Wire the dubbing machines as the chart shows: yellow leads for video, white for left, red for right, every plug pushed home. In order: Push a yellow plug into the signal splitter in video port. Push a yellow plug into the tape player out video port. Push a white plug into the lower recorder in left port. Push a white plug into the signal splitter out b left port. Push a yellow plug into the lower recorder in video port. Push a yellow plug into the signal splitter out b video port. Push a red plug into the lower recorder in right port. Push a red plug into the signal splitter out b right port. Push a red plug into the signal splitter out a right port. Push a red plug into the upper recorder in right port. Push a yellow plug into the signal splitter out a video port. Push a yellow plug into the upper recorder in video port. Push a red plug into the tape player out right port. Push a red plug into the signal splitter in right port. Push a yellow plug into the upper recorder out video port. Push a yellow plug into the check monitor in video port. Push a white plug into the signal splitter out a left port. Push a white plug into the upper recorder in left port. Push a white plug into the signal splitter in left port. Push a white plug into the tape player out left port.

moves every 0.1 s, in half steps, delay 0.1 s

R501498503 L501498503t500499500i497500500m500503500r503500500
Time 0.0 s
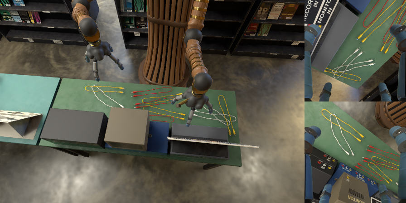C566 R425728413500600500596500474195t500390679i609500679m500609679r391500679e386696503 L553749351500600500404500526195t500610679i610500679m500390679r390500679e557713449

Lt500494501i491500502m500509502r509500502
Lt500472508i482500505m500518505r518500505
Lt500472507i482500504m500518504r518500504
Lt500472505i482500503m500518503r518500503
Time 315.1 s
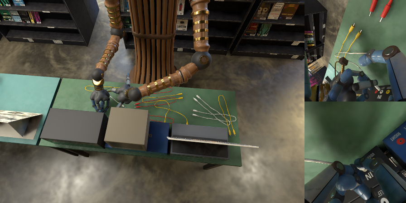C566 R403809367495579439494439421000t500517652i509501678m500476611r490501679e429762512 L438790394452577541581557488026t500523663i644500660m500477663r354500658e565712406

hold
R501496498
hold
hold
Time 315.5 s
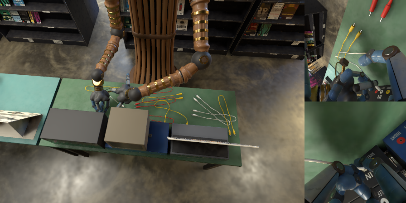C566 R403809366495579439494439421000t500517652i509500678m500476611r490500678e429762511 L438790394452577541581557488026t500523663i644500660m500477663r354500658e565712406

hold
hold
hold
hold
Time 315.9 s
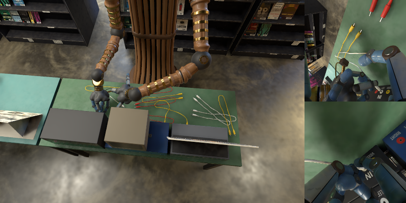C566 R403809366495579439494439421000t500517652i509500678m500475611r490500678e429762511 L438790394452577541581557488026t500523663i644500660m500477663r354500658e565712406

hold
hold
hold
hold
hold
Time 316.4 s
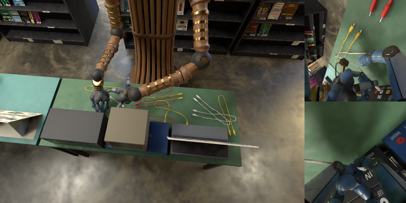C566 R403809366495579439494439421000t500516652i509500678m500476611r490500678e429762511 L438790394452577541581557488026t500523663i644500660m500477663r354500658e565712406

hold
hold
hold
hold
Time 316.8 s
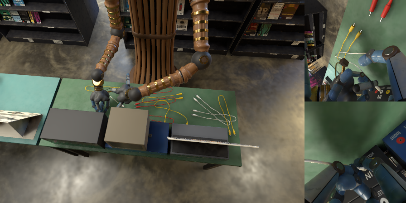C566 R403809366495579439494439421000t500517652i509500678m500476611r490500678e429762511 L438790394452577541581557488026t500523663i644500660m500477663r354500658e565712406

hold
hold
hold
hold
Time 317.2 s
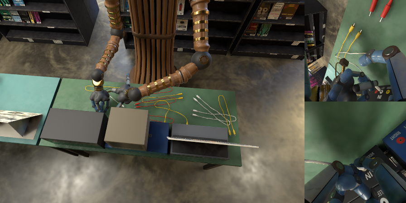C566 R403809366495579439494439421000t500517652i509500678m500475611r490500678e429762511 L438790394452577541581557488026t500523663i644500660m500477663r354500658e565712406

R501498498
R503498495
R502496492
R501496489
R501498489
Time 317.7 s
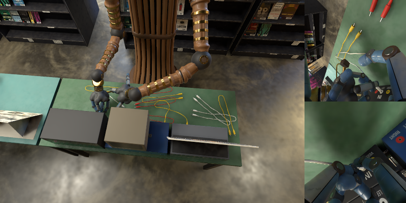C566 R403809365495579439494439421000t500516652i509499678m500476611r490499678e429762510 L438790394452577541581557488026t500523663i644500660m500477663r354500658e565712406

R501496489
R501496489
R501496489
R502496487
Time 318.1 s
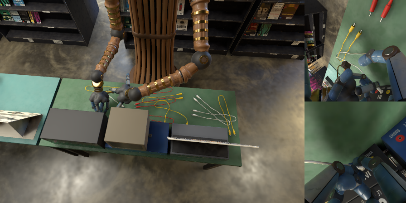C566 R402809364495579439494439421000t500517652i509496678m500476611r490496678e430762508 L438790394452577541581557488026t500523663i644500660m500477663r354500658e565712406

R503496486
R502496487
hold
hold
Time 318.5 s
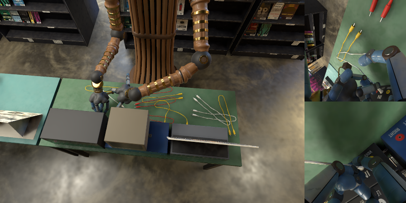C566 R402808362495580440494439421000t500517652i509495678m500476611r491495678e430762506 L438790394452577541581557488026t500523663i644500660m500477663r354500658e565712406

hold
R502494492
R504494488
hold
